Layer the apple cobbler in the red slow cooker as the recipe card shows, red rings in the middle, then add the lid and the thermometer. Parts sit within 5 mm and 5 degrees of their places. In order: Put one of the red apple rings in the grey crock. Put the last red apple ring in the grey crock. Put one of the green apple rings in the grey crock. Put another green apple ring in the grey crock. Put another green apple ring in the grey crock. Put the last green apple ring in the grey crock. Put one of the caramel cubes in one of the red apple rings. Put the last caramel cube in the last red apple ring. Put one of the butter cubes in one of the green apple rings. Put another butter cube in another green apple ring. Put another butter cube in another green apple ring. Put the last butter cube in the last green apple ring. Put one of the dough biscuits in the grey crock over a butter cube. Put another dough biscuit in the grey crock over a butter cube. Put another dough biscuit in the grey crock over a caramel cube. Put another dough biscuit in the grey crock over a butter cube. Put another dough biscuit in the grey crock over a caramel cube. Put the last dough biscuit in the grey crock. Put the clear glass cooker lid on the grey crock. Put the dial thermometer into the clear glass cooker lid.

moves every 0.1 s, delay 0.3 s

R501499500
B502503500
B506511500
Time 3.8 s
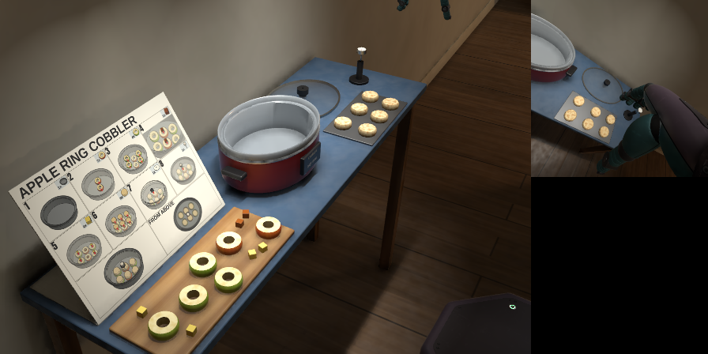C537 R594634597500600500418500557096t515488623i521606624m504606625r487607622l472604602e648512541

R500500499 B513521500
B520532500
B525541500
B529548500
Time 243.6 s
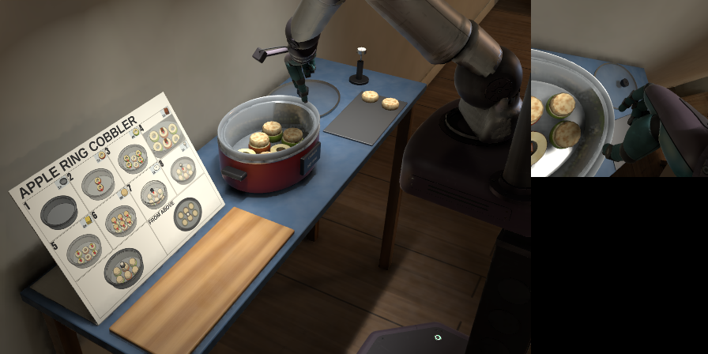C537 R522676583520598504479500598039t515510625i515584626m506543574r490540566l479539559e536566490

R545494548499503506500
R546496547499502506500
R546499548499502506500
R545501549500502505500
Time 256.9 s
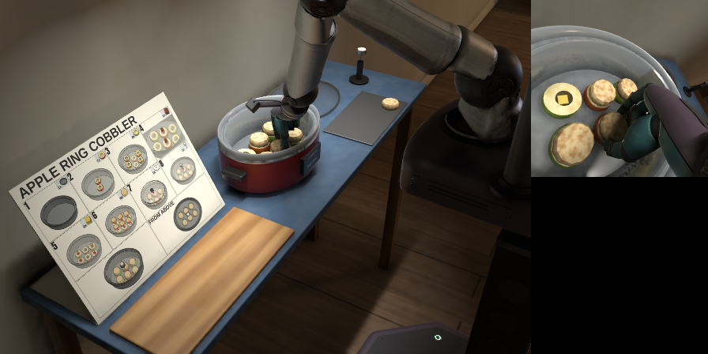C537 R507705560500600500477500597030t515515624i515575625m506545563r490543556l478541551e525581485

Rt500506499i501494499
Rt500501500i500499500
Rt500498500i500502500
Rt500496500i500504500
Rt500493500i500508500m500500502r500499501l500499501
Rt500495500i500507500m500499506r500500503l501498503
Rt500499500r500499504l500498505
Rm500500506r500497504
Rm500500506r500498505l500500502
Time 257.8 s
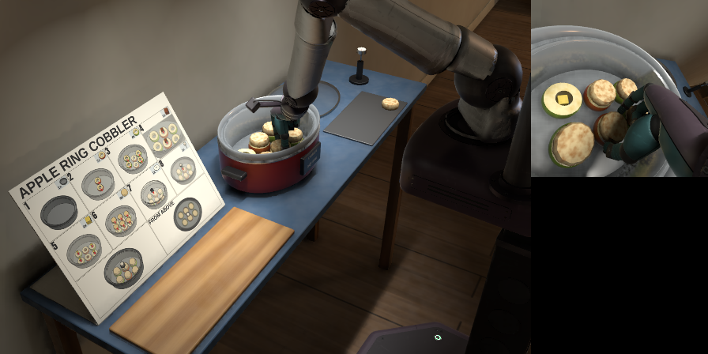C537 R507705560500600500477500597039t515509624i515581625m506544564r490542557l478541552e525581485

Rr500499505l501500502
Rm500500503
Rl500500502
Rr500500501l500500502
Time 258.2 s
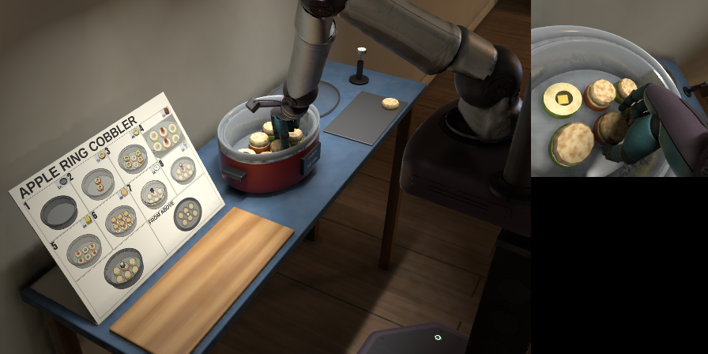C537 R507705560500600500477500597039t515509624i515584625m506544572r490540563l478539556e525581485

Rr500500501
hold
R501496501
R501487501
R502474501
R505461503
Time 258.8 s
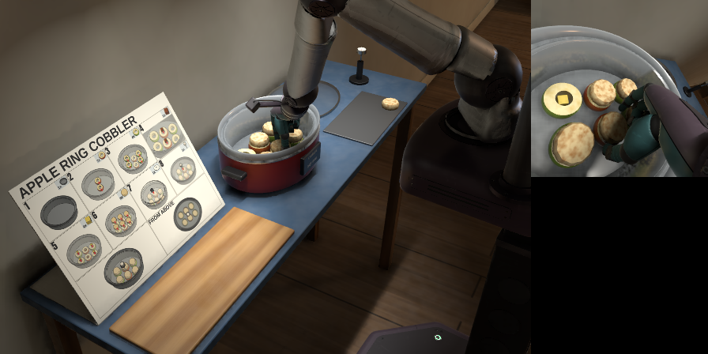C537 R507705560500600500477500597039t515509624i515584625m506544574r490540566l479539559e525581485

R508451506
R512445509500501500500
R517444513
R525449519500502499500
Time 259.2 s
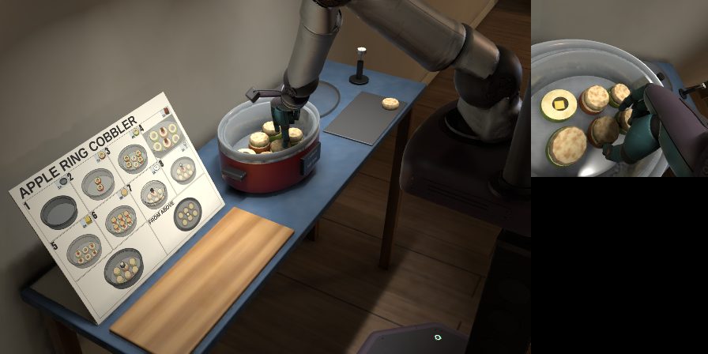C537 R507695561500600500477500597039t515509624i515584625m506544574r490540566l479539559e530573484

R532457525500502499500
R538468533500503499500
R542477539500503499500
R545485542500503499500
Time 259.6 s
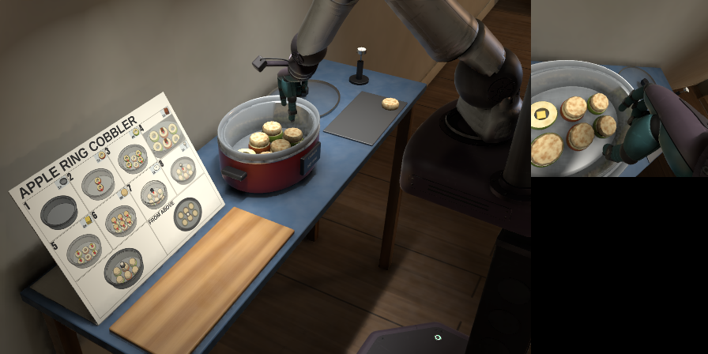C537 R513679566501600500478500598039t515509624i515584625m506544574r490540566l479539559e540562484

R547490542500502498500
R548494542500502498500
R548496541501502499500
R548498541501503499500
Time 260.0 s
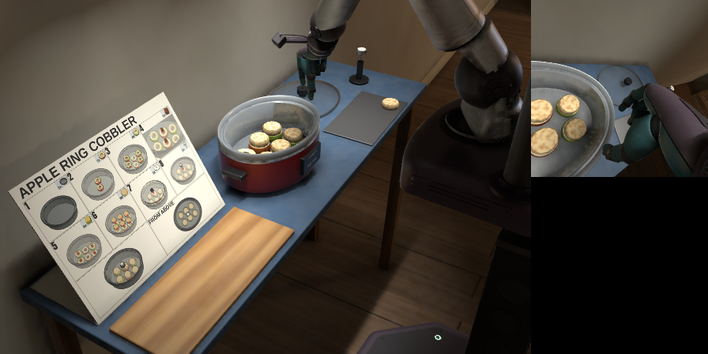C537 R527673579502600500481500598039t515509624i515584625m506544574r490540566l479539559e548555496

R548500541501503499500
R548501543
R548502544500503499500
R548503544500503499500
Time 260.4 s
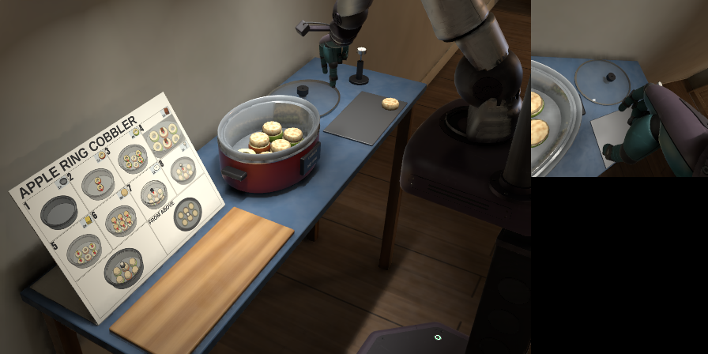C537 R541673591504600500484500599039t515509624i515584625m506544574r490540566l479539559e555552509

R547505543
R546506543501502499500
R546507542501503499500
R546509541
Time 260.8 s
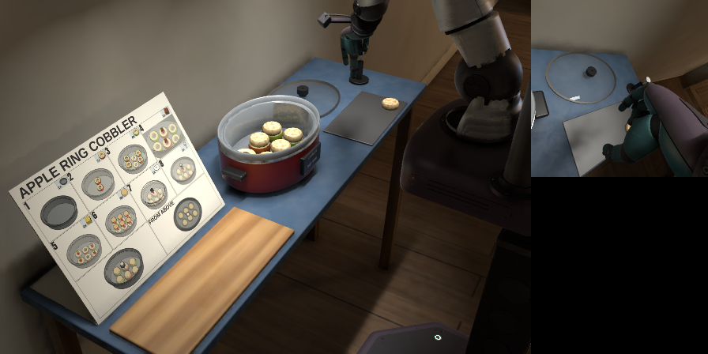C537 R556674605505600500487501599039t515509624i515584625m506544574r490540566l479539559e565552524

R546512539500503499500
R546517537
R544524535500502499500
R541534533501502500500
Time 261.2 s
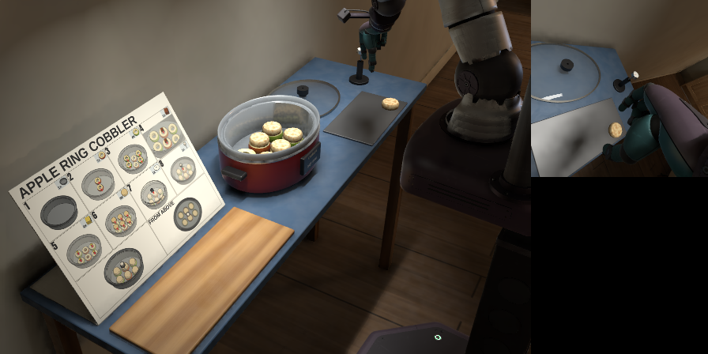C537 R570677618506600500489500599039t515509624i515584625m506544574r490540566l479539559e575555537

R536542529501502500500
R530548524501502500500
R524550518
R518551512
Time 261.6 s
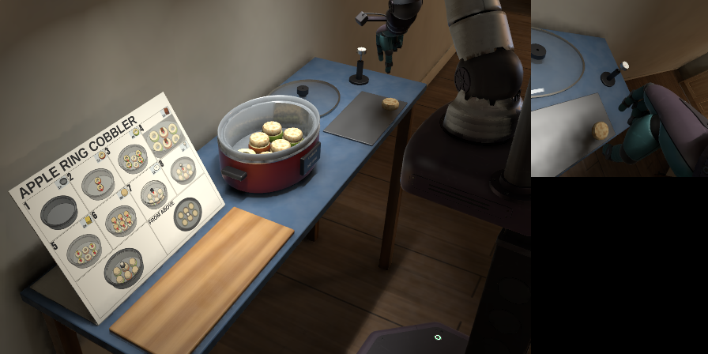C537 R583686629507600500491501600039t515509624i515584625m506544574r490540566l479539559e585563550

R513548507
R508540504
R504530503
R502518501
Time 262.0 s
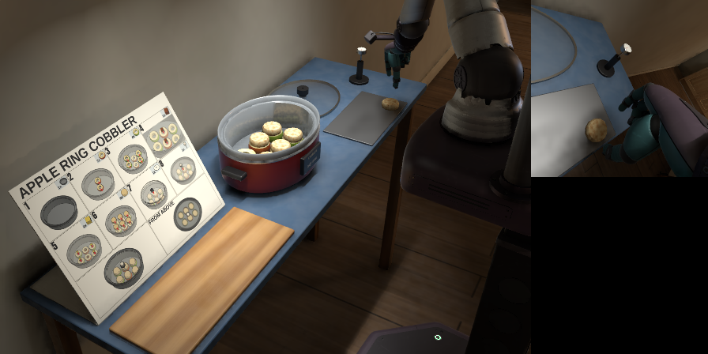C537 R589702634507600500492501600039t515509624i515584625m506544574r490540566l479539559e589574561

hold
R500502499500501500500
hold
hold
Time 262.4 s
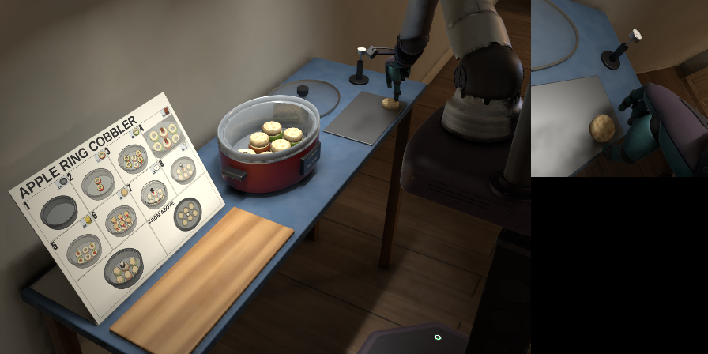C537 R590710635507600500492500600039t515509624i515584625m506544574r490540566l479539559e589580566

hold
R500503499
R500506499
R499511500
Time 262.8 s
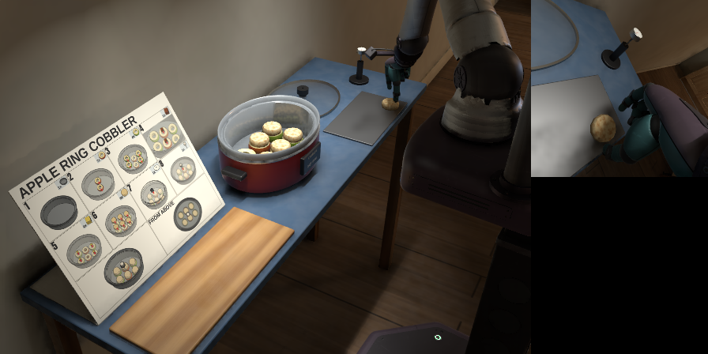C537 R590710635507600500493500600039t515509624i515584625m506544574r490540566l479539559e588581566

R499514500
R499516500
R500516500
R501513500
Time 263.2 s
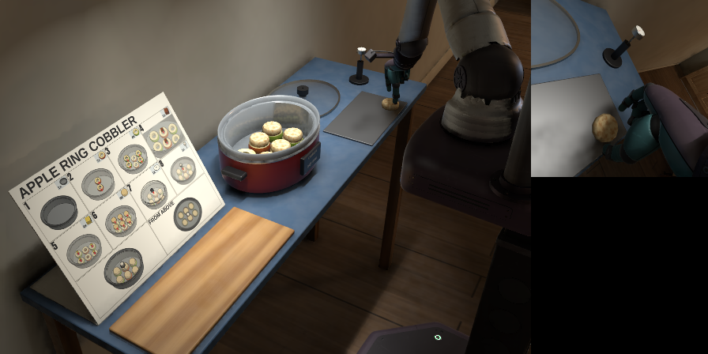C537 R590713635507600500493500600039t515509624i515584625m506544574r490540566l479539559e587583567

R501510499
R500506499
R500503499
hold
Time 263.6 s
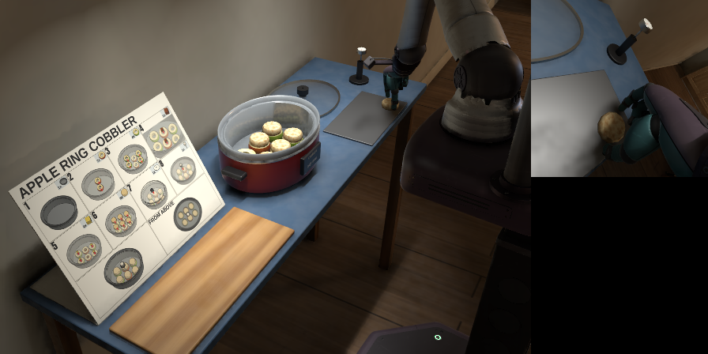C537 R590717636507600500493500600039t515509624i515584625m506544574r490540566l479539559e587587569

hold
hold
hold
hold
R500499498
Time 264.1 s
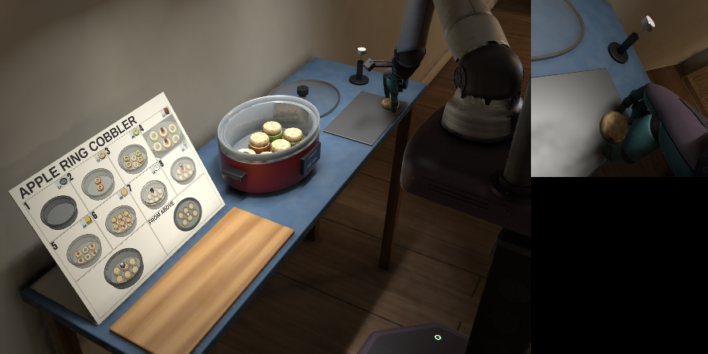C537 R590718636507600500493500600039t515509624i515584625m506544574r490540566l479539559e587588569

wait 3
Rt500505500i500495500
hold
Ri500495500
Rt500504500i500495500
Ri500495500
Rt500504500i500495500
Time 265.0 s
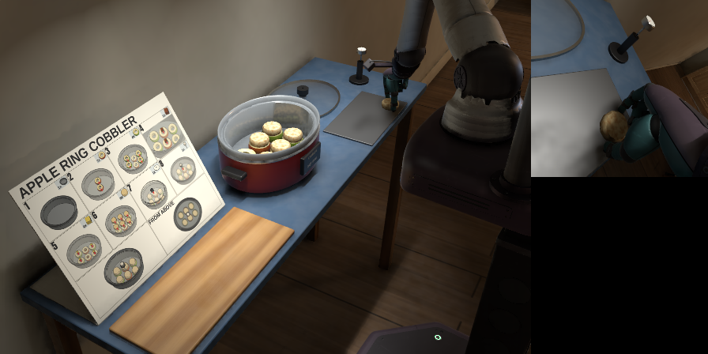C537 R590718635507600500493500600031t515514624i515578625m506544574r490540566l479539559e587588569

Rt500502500i500497500
R500499498t501507499i501493499m500500497r500500498l500500498
Rt501508499i501492499r500500497l501500497
Rt501510499i501490499m500500497
R500499499m500500497r500500497l501501497
Rm500500497r500500497
Rm500500497r500500497l500500498
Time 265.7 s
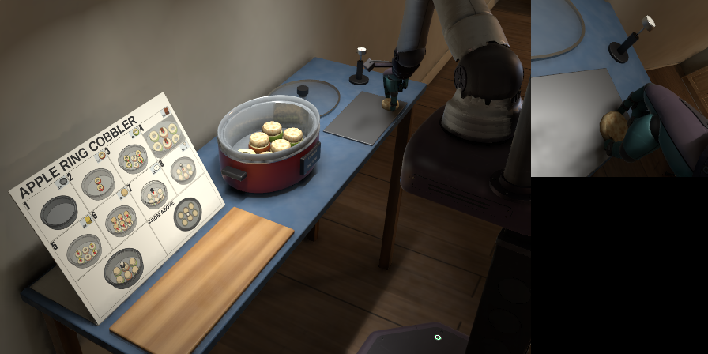C537 R590718635507600500493500600029t515516624i515576626m506544571r490540563l479539557e587588569

Rm500500497r500500497l500500498
hold
R500497499m500500497r500501497l500501498
R500488498
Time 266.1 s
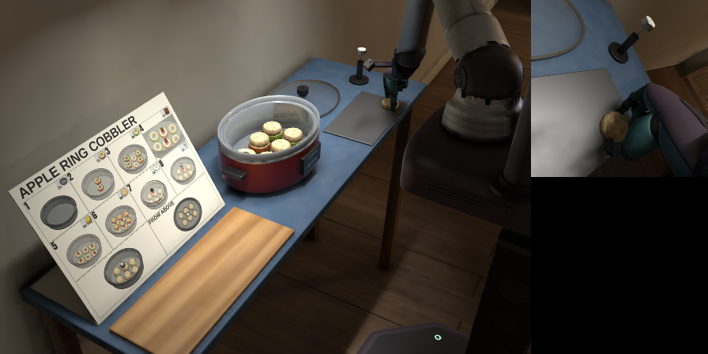C537 R589718635507600500493500600029t515516624i515576626m506544567r490540560l479540554e587588569

R499476498
R497460496m500501498r499501499l500501499
R494448493500499500500
R490441490
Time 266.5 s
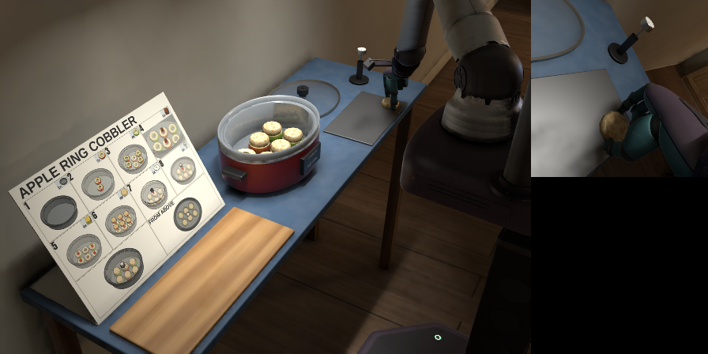C537 R589716635507600500493500600029t515516624i515576626m506544564r491541557l479541552e587585568

R486438486t500509499r500501499
R481438483500498500500
R476441480
R469448475500498500500
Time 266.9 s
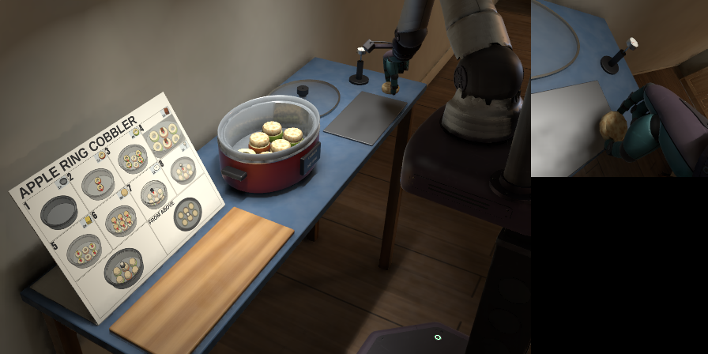C537 R587699633507600500492500600029t515516624i515576626m506545563r490542556l478542551e586572559

R463456470500498500500
R458464466500497500500
R455470463
R454476460499498500500
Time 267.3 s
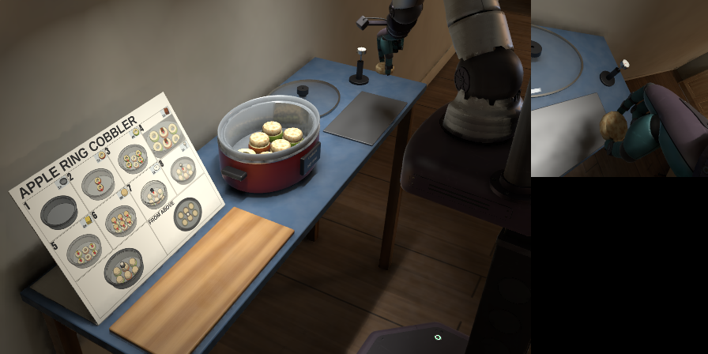C537 R578682626507600501490500600029t515516624i515576626m506545563r490542556l478542551e581560546

R453480459499498500500
R451485459500498500500
R449488459500498500500
R447490459500497500500
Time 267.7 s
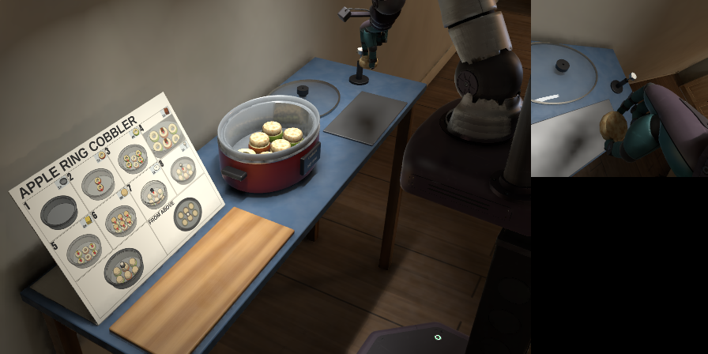C537 R564674615507600501488500599029t515516624i515576626m506545563r490542556l478542551e570554532

R446491459
R447493460500498500500
R447495460500498500500
R448497460500498500500
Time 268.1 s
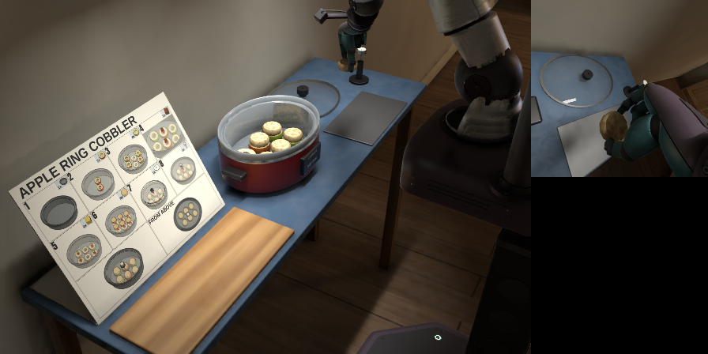C537 R547671602507600501485500599029t515516624i515576626m506545563r490542556l478542551e558553517

R449498460500497500500
R450498460
R450498460500498500500
R449497460500498500500
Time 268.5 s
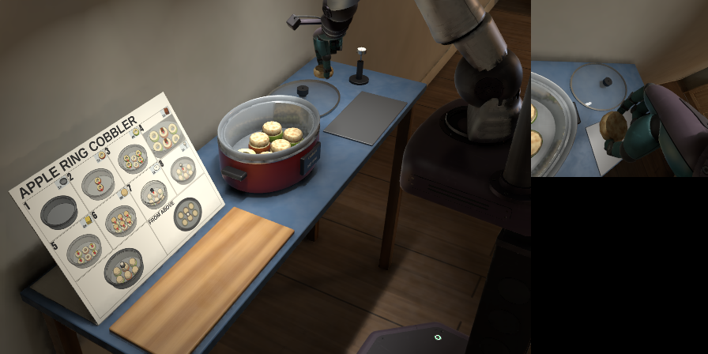C537 R530670590507600501483500599029t515516624i515576626m506545563r490542556l478542551e548556501

R449497459500498500500
R449499458500497500500
R449503458
R449505459500498500500
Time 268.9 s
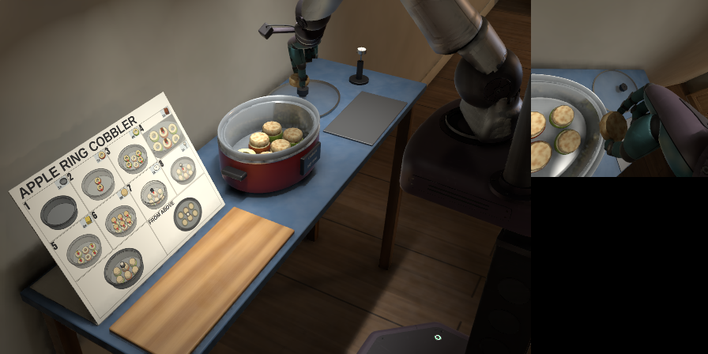C537 R514669578507600502481500598029t515516624i515576626m506545563r490542556l478542551e542560487

R450508460500498501500
R452512461499498501500
R456520464
R467534474499498500500
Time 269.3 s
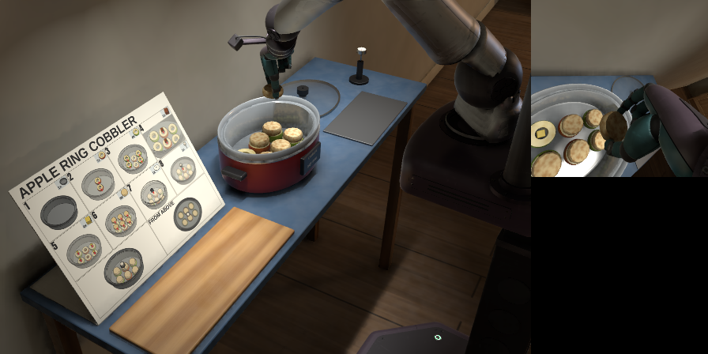C537 R498670565507600502479500598029t515516624i515576626m506545563r490542556l478542551e537567474

R479547484
R491555492
R497555496
R501548498
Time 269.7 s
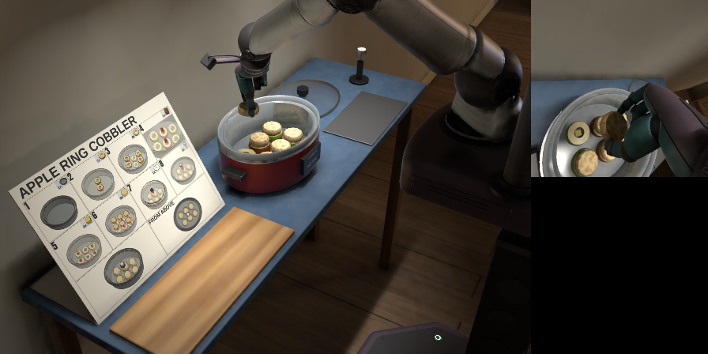C537 R486679555507600501477500597029t515516624i515575626m506545563r490542556l478542551e531576469

R502538500
R502524501
R502513501
hold
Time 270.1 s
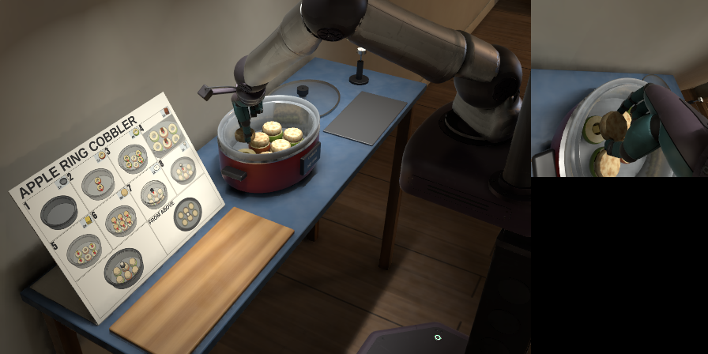C537 R485695554507600501477500597029t515516624i515575626m506545563r490542556l478542551e525586470

hold
hold
hold
hold
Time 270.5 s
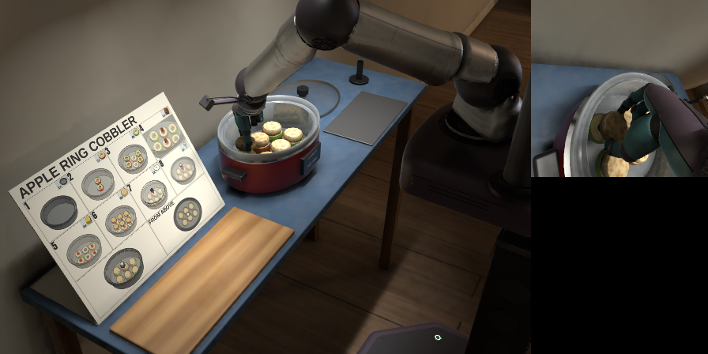C537 R485699555507600501477500597029t515516624i515575626m506545563r490542556l478542551e523588470

hold
R502499501
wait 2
R501500501
R501503502
R500505502
R500507502
R500507501
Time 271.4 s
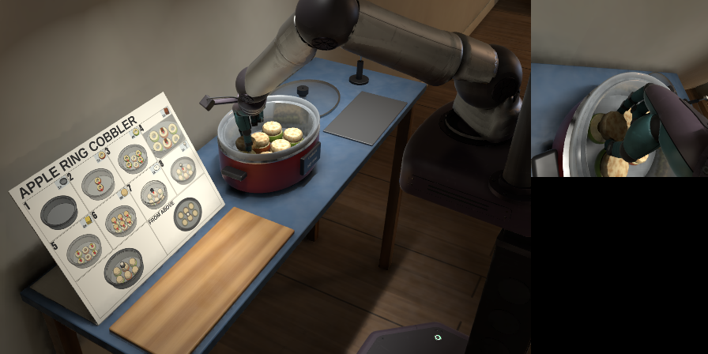C537 R485699555507600501477500597029t515516624i515575626m506545563r490542556l478542551e523588471

R500508500
R500508499
R500508499
R501506500
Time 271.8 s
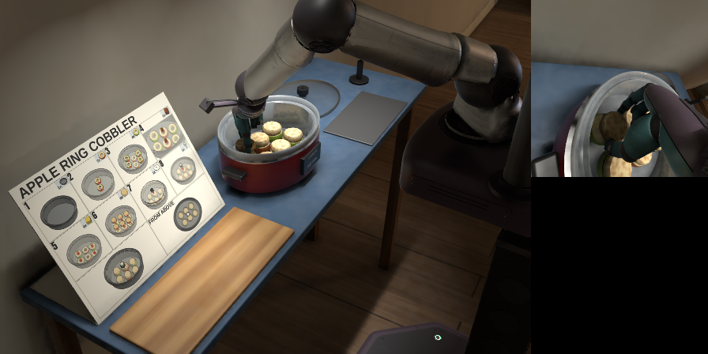C537 R485701555507600501477500597029t515516624i515575626m506545563r490542556l478542551e522590471

R501505500
R502504501
R501504500
R501503501
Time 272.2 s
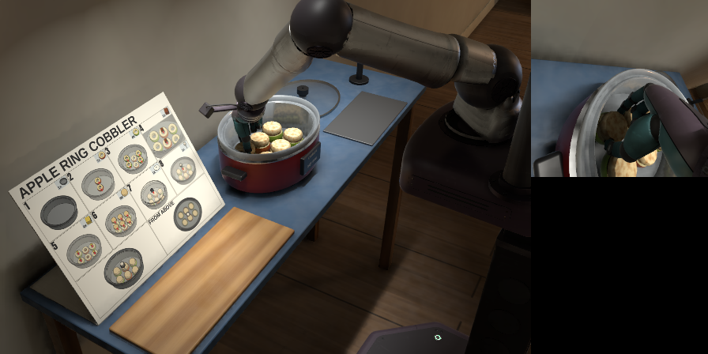C537 R484704555507600501476500597029t515516624i515575626m506545563r490542556l478542551e521592471

R501503501
R501503501
R501503500
R501503500
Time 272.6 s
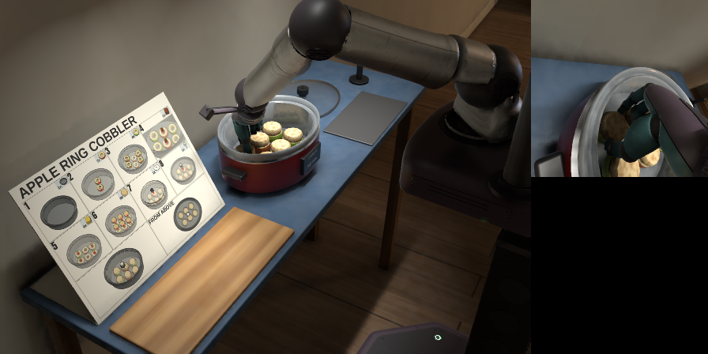C537 R484705555507600501476500597029t515516624i515575626m506545563r490542556l478542551e521593471

R501499500
hold
hold
hold
hold
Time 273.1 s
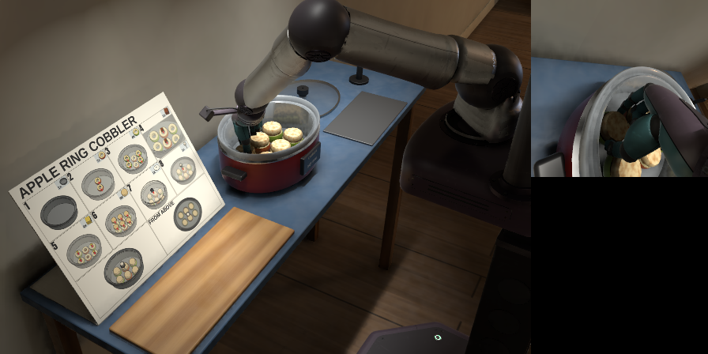C537 R484705555507600501477500597029t515516624i515575626m506545563r490542556l478542551e521593471

hold
Rt501505499i500495499
Rt500501500i500499500
Rt500498500i500502500
Rt500496500i501504500
Rt500493500i500509500m500499502r500499502l500499501
Ri500507500m500499506r500499504l500499503
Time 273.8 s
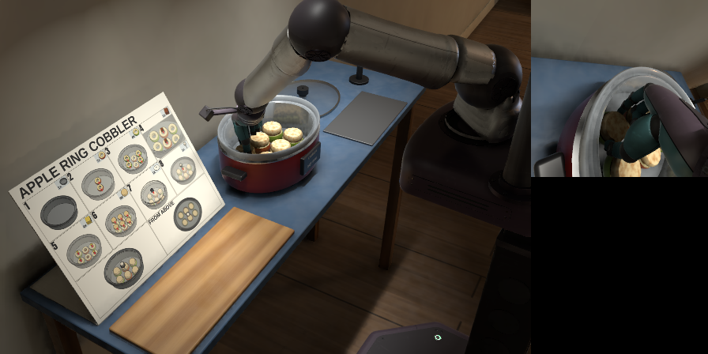C537 R484705555507600501477500597031t515515624i515577626m506545563r490542556l478542551e521593471

Rt500498500i500504500l500499503
Rm500500506r500499506l501499505
Ri500499500m500500506r500499505l500500503
Rr500499505l500500503
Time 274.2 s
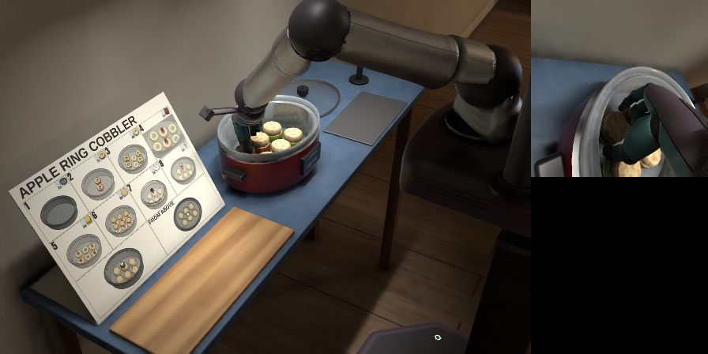C537 R484705555507600501477500597041t515509624i515585626m506544568r490541559l478540554e521593471

Rm500500503r500500502
Rr500500502l501499503
hold
hold
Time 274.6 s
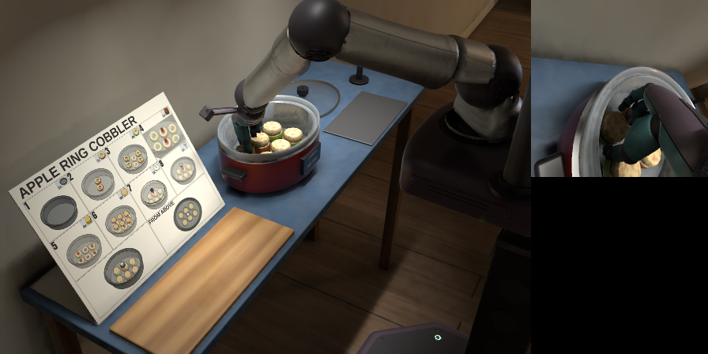C537 R484705555507600501477500597039t515509624i515584626m506544574r490540565l478540558e521593471

R502488501
R503476502
R505461503
R506451505
R508444510500498500500
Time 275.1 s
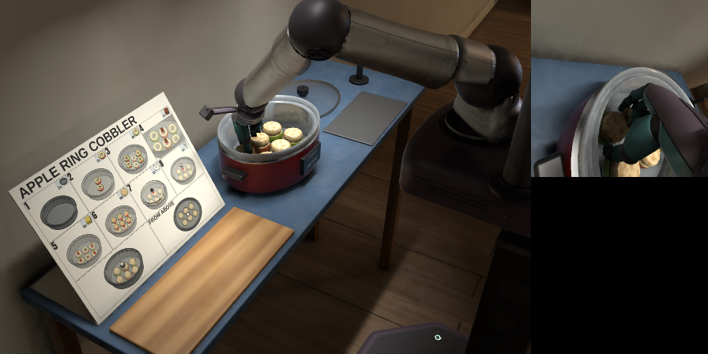C537 R484703555507600501477500597039t515509624i515584626m506544574r490540566l479539560e522591471

R510441516
R514446527500497501500
R519454539500496501500
R523465550500495502500
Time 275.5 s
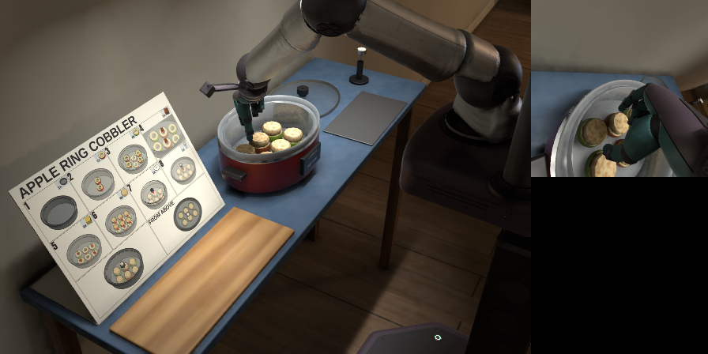C537 R486687558507600501475500597039t515509624i515584626m506544574r490540566l479539560e528579472

R525475556500495502500
R527484558500495502500
R526491558500495501500
R525495559500495501500
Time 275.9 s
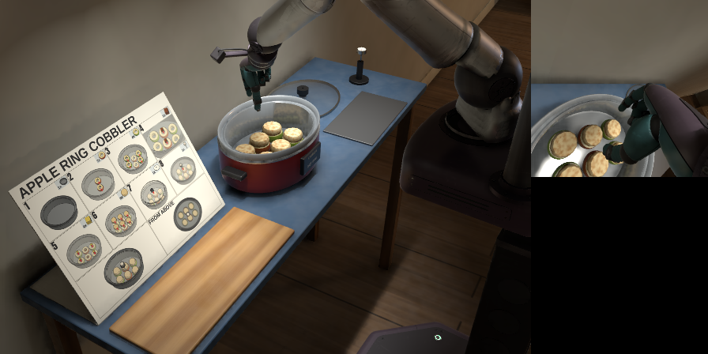C537 R492675571505600502471500596039t515509624i515584626m506544574r490540566l479539560e534568484

R525498560500495502500
R526500560499495502500
R528500560499495502500
R529501560499495502500
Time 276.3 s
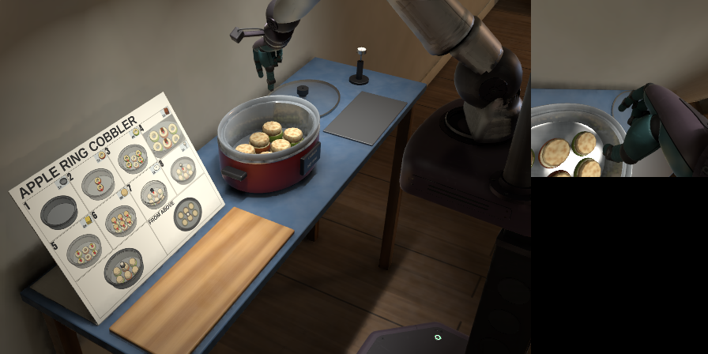C537 R499673589504600501466500594039t515509624i515584626m506544574r490540566l479539560e539563504

R530501561500495502500
R528502561500495502500
R527503561500495502500
R525505560500495502500
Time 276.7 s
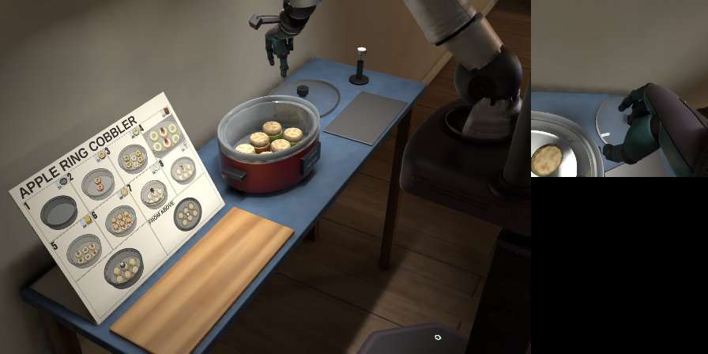C537 R508674608503600500461501592039t515509624i515584626m506544574r490540566l479539560e549563524

R525508558500495502500
R526515555500495502500
R526522552500495502500
R523532546500496501500
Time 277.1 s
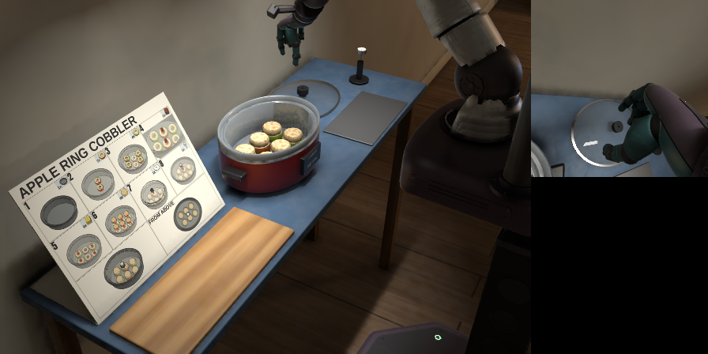C537 R515675627501600500456501590039t515509624i515584626m506544574r490540566l479539560e560567543

R519541539500496501500
R513548529
R509550520
R506545512
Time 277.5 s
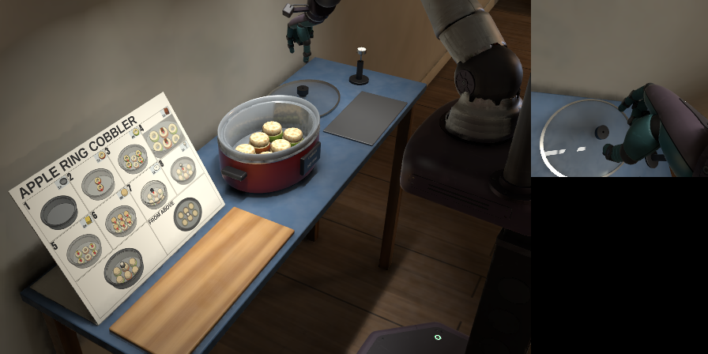C537 R522684642501600499451501587039t515509624i515584626m506544574r490540566l479539560e569577558

R504536507
R502523503
hold
hold
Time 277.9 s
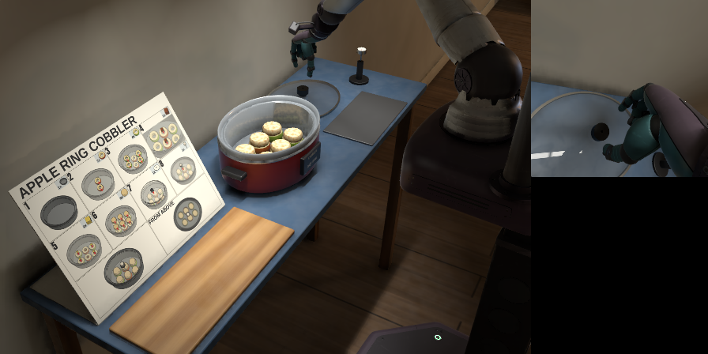C537 R525699648500600499450501587039t515509624i515584626m506544574r490540566l479539560e572589566

hold
hold
hold
hold
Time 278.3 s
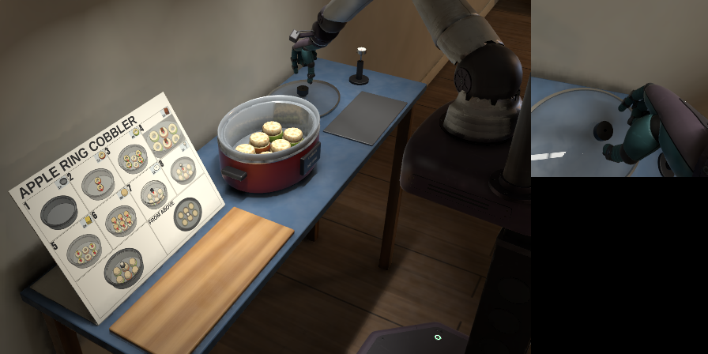C537 R525702648500600500450500587039t515509624i515584626m506544574r490540566l479539560e572591567

R500499498
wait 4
Rt500498500i501504500m500500504
Rt500491501i503511501m499505523
Rt500484500i505514500m498528543
Rt500482498i506517498m498552543
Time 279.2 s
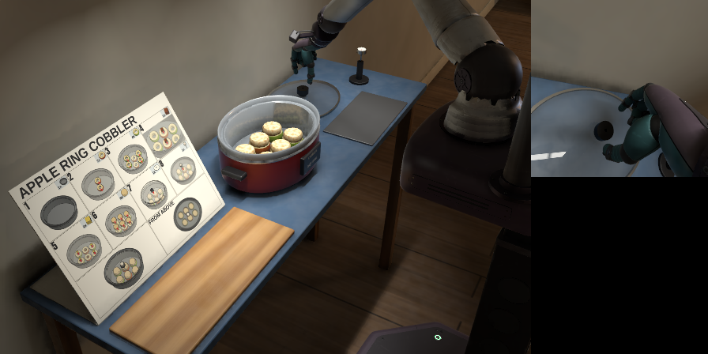C537 R525702648500600500450500587040t515509624i515585626m506543575r490540566l479539560e571591567

Ri506511498m498551526
Rm503536507
Rm503517500
hold
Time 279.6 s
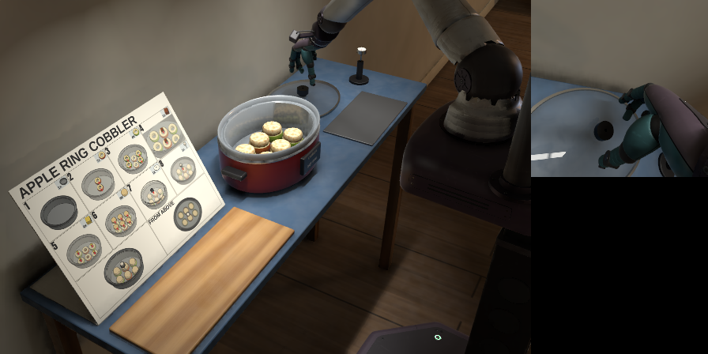C537 R525702648500600500450500587092t515490623i522605625m504590625r490540566l479539560e571591567

hold
hold
hold
hold
